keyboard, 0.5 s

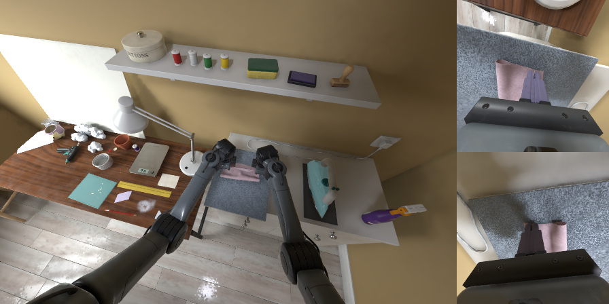R 162 747 360, 2 99 13, -19 13 -97, 2. L -5 748 389, 3 99 14, 19 -14 97, 2. Base. Camera 784, 0 84 54, 100 0 0

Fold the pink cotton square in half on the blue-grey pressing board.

R> z11 L> z11
